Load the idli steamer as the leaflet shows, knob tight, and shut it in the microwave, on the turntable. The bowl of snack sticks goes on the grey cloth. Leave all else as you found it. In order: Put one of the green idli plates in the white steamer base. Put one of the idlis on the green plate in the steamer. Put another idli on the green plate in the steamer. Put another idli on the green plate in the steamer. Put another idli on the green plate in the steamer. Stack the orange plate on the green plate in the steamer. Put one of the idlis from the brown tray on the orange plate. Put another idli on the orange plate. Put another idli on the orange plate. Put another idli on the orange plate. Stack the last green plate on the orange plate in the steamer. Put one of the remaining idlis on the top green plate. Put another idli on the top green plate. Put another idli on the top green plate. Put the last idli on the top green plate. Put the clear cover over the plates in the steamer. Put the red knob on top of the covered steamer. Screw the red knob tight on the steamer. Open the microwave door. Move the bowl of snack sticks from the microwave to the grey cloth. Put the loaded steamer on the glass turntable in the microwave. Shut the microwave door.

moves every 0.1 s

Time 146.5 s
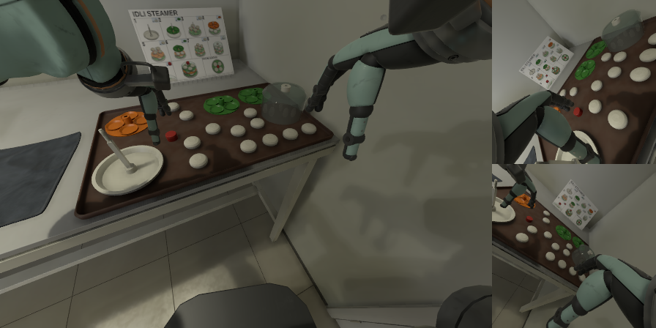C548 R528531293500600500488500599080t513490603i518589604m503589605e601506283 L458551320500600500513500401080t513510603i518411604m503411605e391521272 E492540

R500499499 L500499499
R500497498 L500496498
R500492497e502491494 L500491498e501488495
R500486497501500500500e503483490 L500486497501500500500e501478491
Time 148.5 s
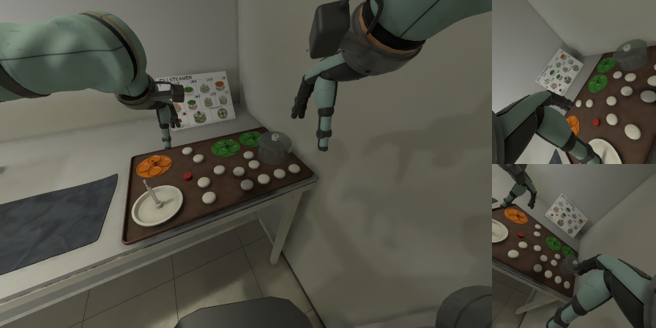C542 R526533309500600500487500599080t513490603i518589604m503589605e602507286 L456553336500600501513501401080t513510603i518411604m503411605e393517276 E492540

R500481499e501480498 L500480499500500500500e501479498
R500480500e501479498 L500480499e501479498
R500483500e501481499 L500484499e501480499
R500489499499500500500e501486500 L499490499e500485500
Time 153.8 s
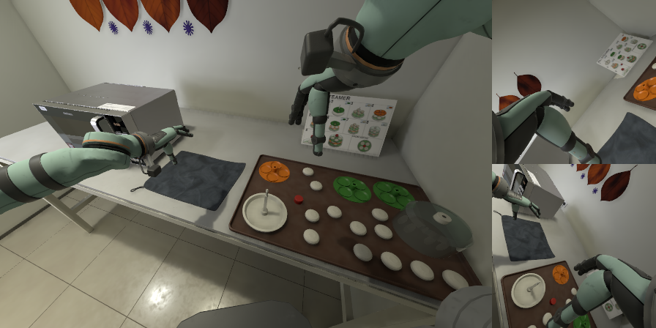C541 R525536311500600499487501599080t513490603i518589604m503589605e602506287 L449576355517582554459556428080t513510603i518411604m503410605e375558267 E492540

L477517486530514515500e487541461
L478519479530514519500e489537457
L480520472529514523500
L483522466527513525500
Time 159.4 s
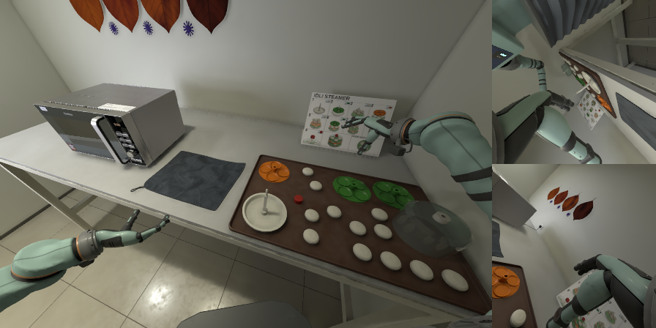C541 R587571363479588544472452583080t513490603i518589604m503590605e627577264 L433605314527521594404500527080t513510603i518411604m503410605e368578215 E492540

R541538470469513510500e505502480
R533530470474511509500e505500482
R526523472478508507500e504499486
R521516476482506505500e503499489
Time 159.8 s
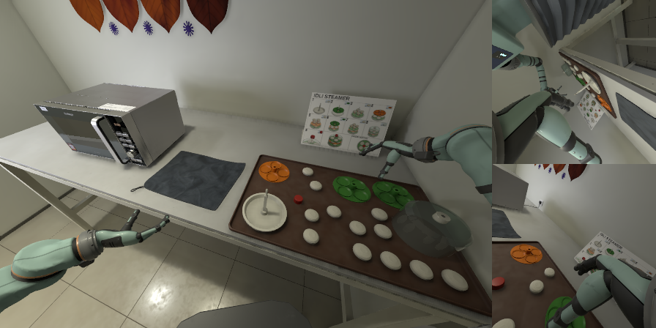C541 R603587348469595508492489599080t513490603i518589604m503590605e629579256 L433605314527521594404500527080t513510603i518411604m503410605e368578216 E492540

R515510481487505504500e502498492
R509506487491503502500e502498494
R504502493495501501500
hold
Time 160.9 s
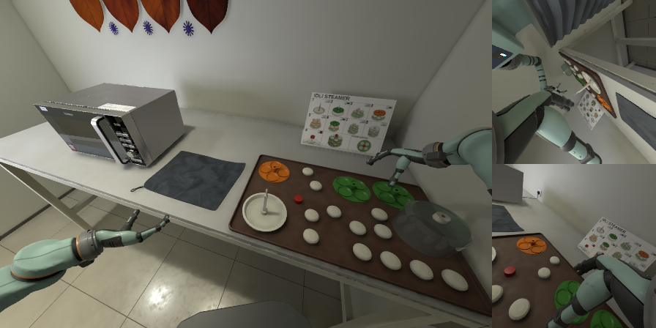C541 R606589343465594498496500600080t513490603i518589604m503590605e630578253 L433605314527521594404500527080t513510603i518411604m503410605e368578215 E492540

hold
E499500
E486503
E458508
E425513
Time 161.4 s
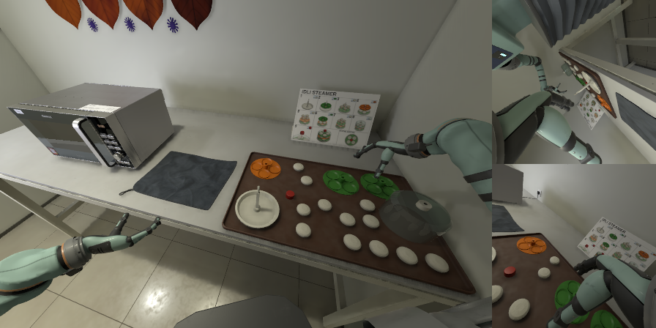C541 R599589349466594496490500600080t513490603i518589604m503590605e628577261 L428604309521521596402500521080t513510603i518411604m503410605e369577208 E489541

E400518
E391519
E402518
E431512
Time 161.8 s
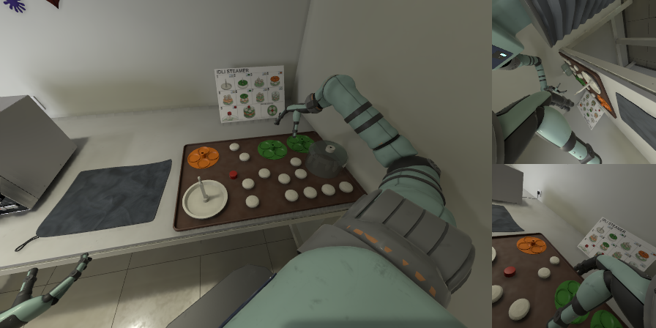C546 R538588381471594482449500586080t513490603i518589604m503590605e601576314 L400603271478521595403500477080t513510603i518411604m503410605e390576154 E464545

hold
hold
hold
hold
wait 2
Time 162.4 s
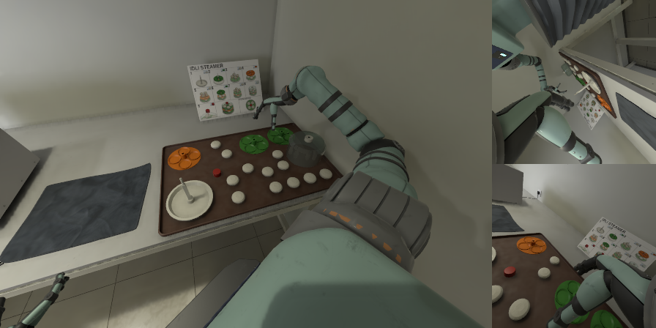C547 R518587384473594478438500578080t513490603i518589604m503590605e590575326 L395602258466521592406500465080t513510603i518411604m503410605e401575141 E456547

hold
R499499504500501501500
R499501510499501502500t500502501i500498501m500497500
R497512517498501503500t500508501i500492501m500492500
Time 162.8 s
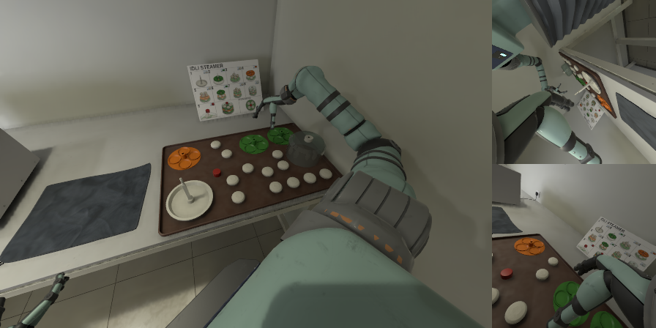C547 R517588388471593477439500579080t513491604i518588605m503588605e588576327 L395602259466521592406500465080t513510603i518411604m503410605e401575141 E456547

R496524523497502504500t500511501i500489501m500488500
R496531527497503504500t500512500i500488500m500488500
R495533528497503504500t500512500i500489500m500488500
R494535528497503505500t500505500i500498500m500498500
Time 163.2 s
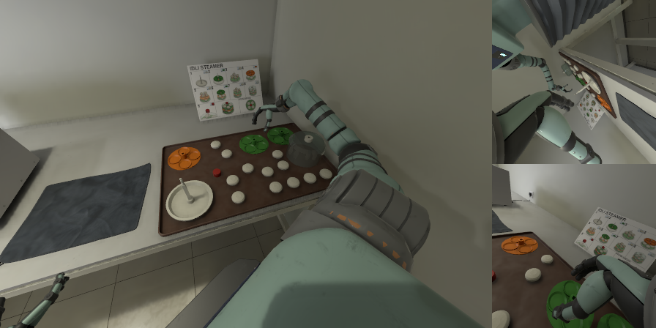C547 R515602400464589473442501581055t513505604i518573605m503573605e580583331 L395602258466521592406500465080t513510603i518411604m503410605e401575141 E456547

R494536529498503505500t501518499i500488500m500493500
R494536527498503505500t500503500i500497500m500497500
R493535525498504504500t500514498i500492499m500494499
R495530520499503503500t499495500i500502500m500499500
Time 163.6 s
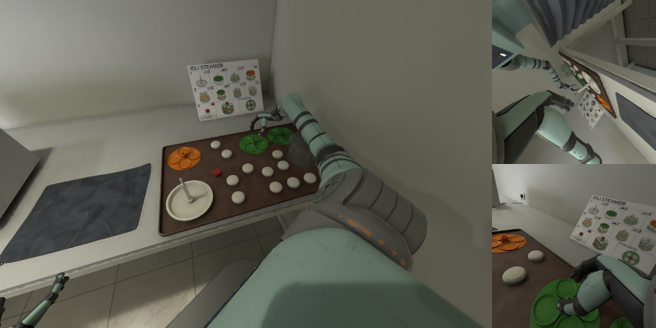C547 R512618412456585470445500583038t513516604i518566605m504569605e566588335 L395602258466521592406500465080t513510603i518411604m503410605e401575141 E456547

R497524513499502503500
R499514506
R500504501
hold
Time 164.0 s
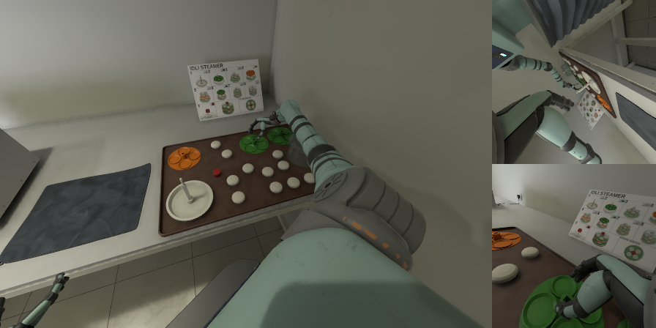C547 R511624414454584470446500584047t512510604i518569606m504569605e560589337 L395602258466521592406500465080t513510603i518411604m503410605e401575141 E456547

R501499498500501500500
hold
hold
R499507498
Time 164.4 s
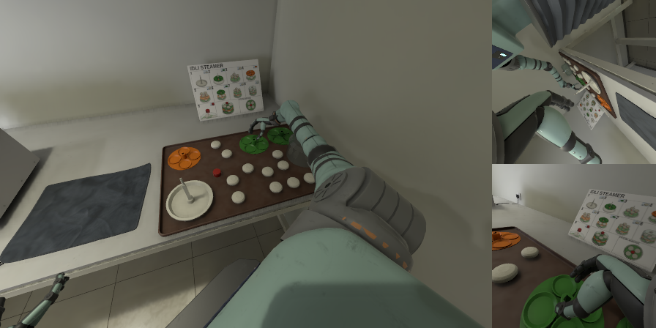C547 R511624414453583470447500585047t512509604i518569606m504569605e560590337 L395602258466521592406500465080t513510603i518411604m503410605e401575141 E456547

R499516497t501503500i500497500m500497500
R500517497i500498500m500499500
R501513498t501508500i500496500m500498500
R501506499t500501500i500499500
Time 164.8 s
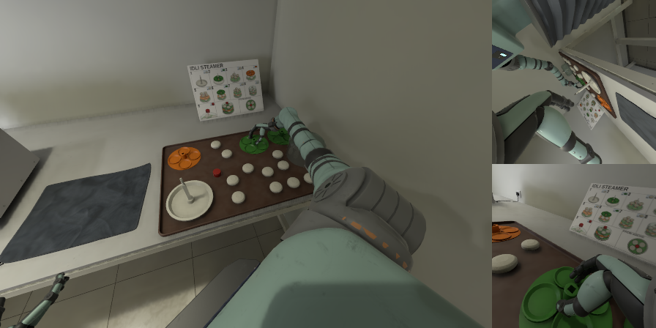C547 R511632413453583470446500584040t513514604i518566606m504567605e559592336 L395602258466521592406500465080t513510603i518411604m503410605e401575141 E456547

R500501499t500505500i500496500m500497500
Rt500499500i500499500
Rt500503500i500497500m500499500
Rt500508499i500494499m500497499
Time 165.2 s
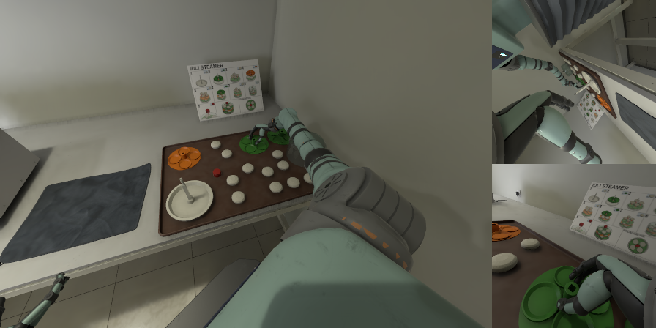C547 R511632413453583470447500584036t513516604i518563606m504565605e558592336 L395602258466521592406500465080t513510603i518411604m503410605e401575141 E456547

Rt500504500i500494500m500495500
Rt500508500i500490500m500490500
Rt500509500i500490500m500489500
Ri500494500m500490500
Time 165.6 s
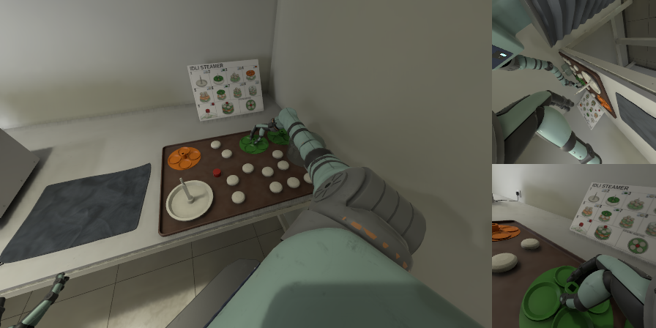C547 R511632413453583470447500585018t513524605i518553606m504556606e558592336 L395602258466521592406500465080t513510603i518411604m503410605e401575141 E456547

Rt500499500m500499500
R501498499t500503499i500497499m500499499
Rt500509497i500493498m500497498
Rt501513496i500492497m500496498
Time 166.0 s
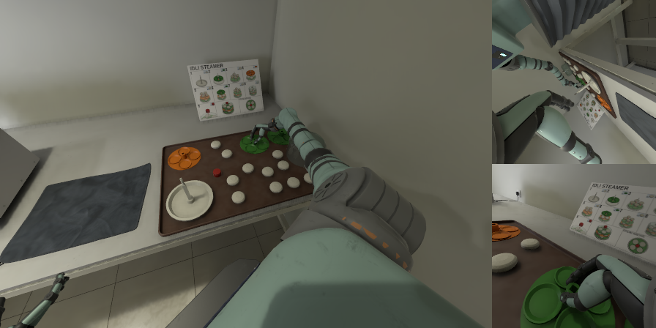C547 R511632413454583470447500585013t513526604i518549605m503555605e558592336 L395602258466521592406500465080t513510603i518411604m503410605e401575141 E456547

Rm500496498
Ri499495498m500494498
Rt500507498m500493498
hold
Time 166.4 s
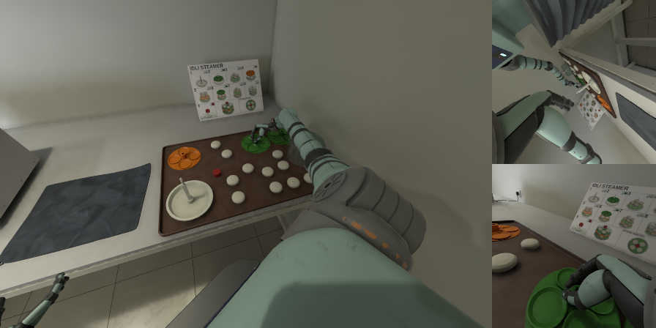C547 R511632413453583470447500585006t514530603i517544603m503553604e558592336 L395602258466521592406500465080t513510603i518411604m503410605e401575141 E456547

hold
Ri500499500m500500501
Rt500496501i501506502m500505501
Rt499484503i501517503m500514502
Rt499477503i501524502m500517501
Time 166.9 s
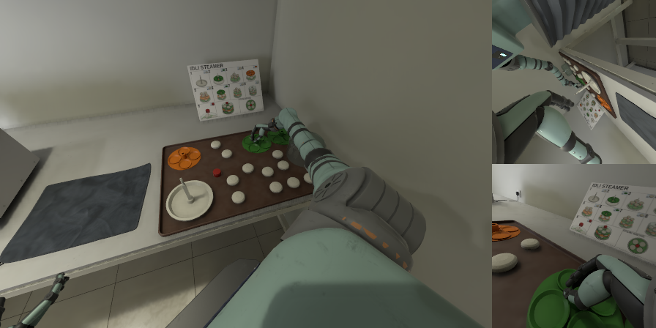C547 R511632413453583470447500585010t513529603i518550605m503555605e558592336 L395602258466521592406500465080t513510603i518411604m503410605e401575141 E456547

Rt499480502i500520501m500515501
hold
Rm500504500
hold
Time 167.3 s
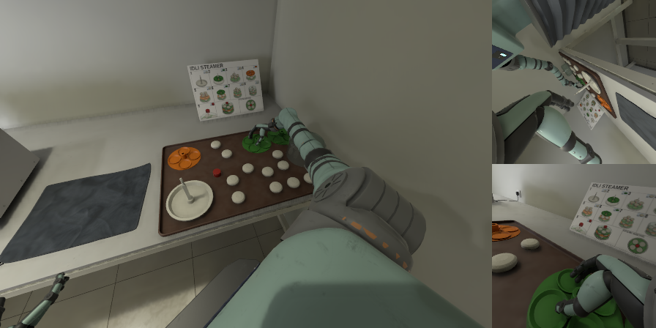C547 R511632413453583470447500585046t512510605i518569606m503569605e558592336 L395602258466521592406500465080t513510603i518411604m503410605e401575141 E456547

hold
hold
R500497499
R500491499
R501485499
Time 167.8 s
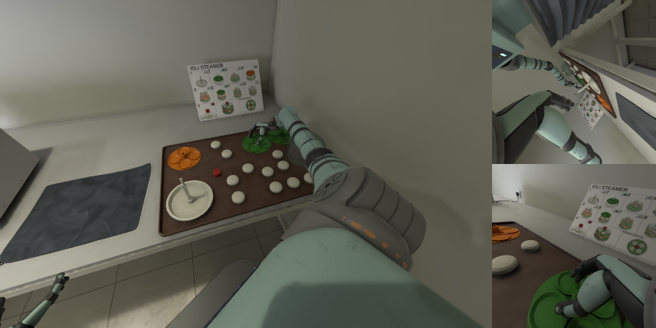C547 R511631413453583470447500585047t512510605i518570606m503570605e559592336 L395602258466521592406500465080t513510603i518411604m503410605e401575141 E456547

R501481498
R501481498
R501487498
R501494499
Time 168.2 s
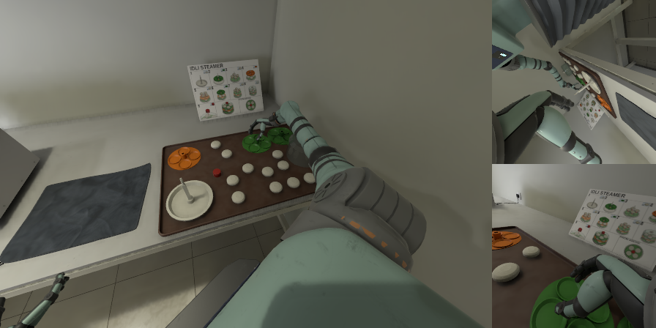C547 R511624413454584471447500585047t512510605i518570606m503570605e561590336 L395602258466521592406500465080t513510603i518411604m503410605e401575141 E456547

hold
hold
hold
R503493501
R507489503
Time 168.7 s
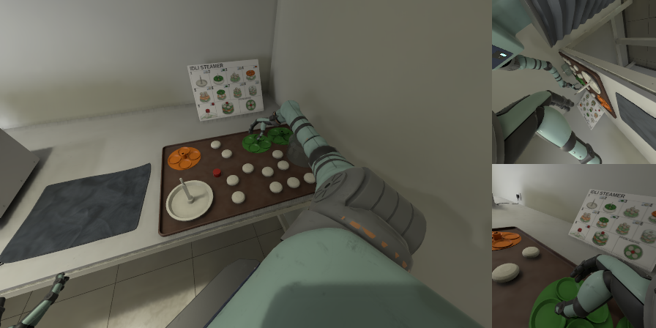C547 R512623414453583470447500585047t512510605i518570606m503570605e562590337 L395602258466521592406500465080t513510603i518411604m503410605e401575141 E456547

R508495503
R508504503
R505505501
R502502500
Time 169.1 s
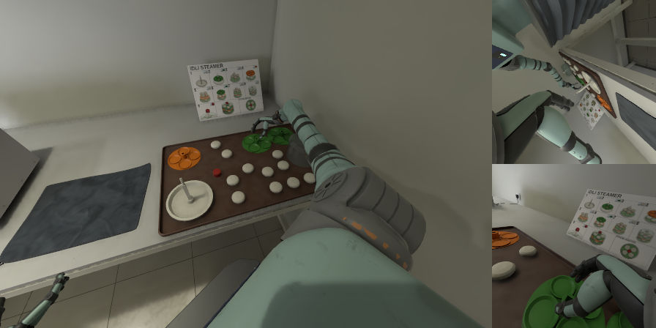C547 R515624415453583470446500584047t512510605i518570606m503570605e561588338 L395602258466521592406500465080t513510603i518411604m503410605e401575141 E456547

hold
hold
hold
hold
R501508498
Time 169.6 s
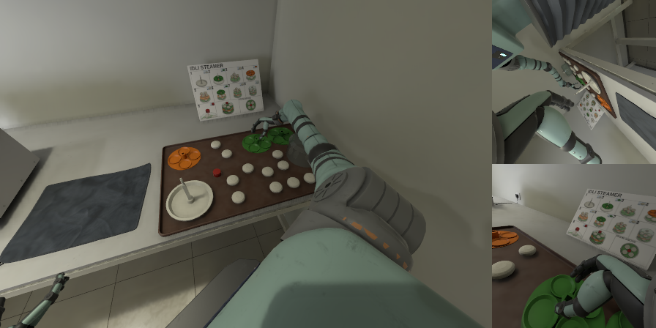C547 R515624415453583470447500585047t512510605i518570606m503570605e561588338 L395602258466521592406500465080t513510603i518411604m503410605e401575141 E456547

R501518498501501499500t500504500i500498500m500497500
R500517499i500496500m500495500
R500512499i500496500
R500506499t501503500i500498500m500499500
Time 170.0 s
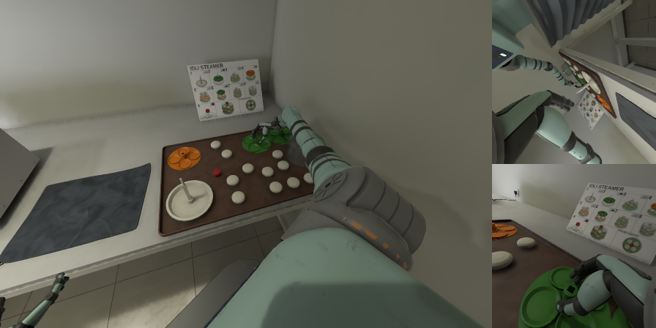C547 R515632415454584471447500585041t512513605i518566606m503566605e559591337 L395602258466521592406500465080t513510603i518411604m503410605e401575141 E456547

Rt501508498i500496499m500498499
Rt500502500i500498500m500499500
Rt500501500i500497500m500497500
Rt500505500i500493500m500492500
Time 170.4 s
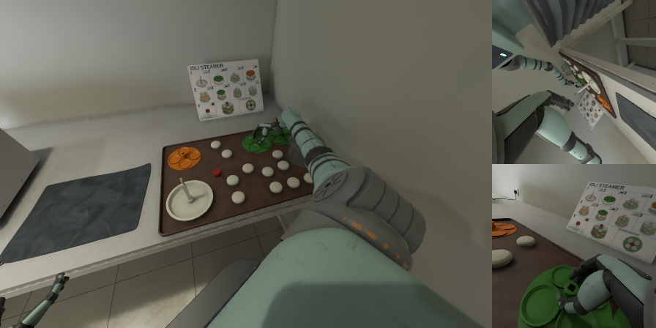C547 R515632415454584471447500585034t513517604i517564605m503564605e559591337 L395602258466521592406500465080t513510603i518411604m503410605e401575141 E456547

Rt500511500i500488500m500488500
Rt500511500i500488500m500488500
Rt500502500i500498500m500499500
Rt500505498i500499499m500499499
